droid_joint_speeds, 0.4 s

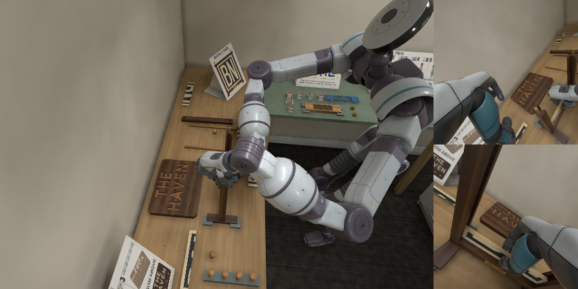R joints 100 8 -101 89 38 -83 100, 728 179 835, 2 -2 -100, 99 -16 2, 7, tips 22 42 153, 29 69 154, 6 69 155. L joints 79 46 -22 90 70 -91 -12, 796 370 1143, 0 -1 -100, -82 57 -1, 28, tips 24 -24 133, 25 -92 135, 9 -54 93. Torso joints 474. Base. Camera 859 1012 1994, -7 -69 -72, -100 8 2

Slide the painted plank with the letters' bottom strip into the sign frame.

[-0.03, -0.01, -0.03, -0.04, -0.03, 0.04, 0.01, 1.00, 0.000, 0.000, 0.000, 0.000, 0.000, 0.000, 0.000, 0.000, 0.000, 0.01, 0.00, 0.00, 0.00, 0.00, 0.00, 0.00, 0.76, 0.000, 0.000, 0.000, 0.000, 0.000, 0.000, 0.000, 0.000, 0.000, -0.003, 0.000, 0.000, 0.000]
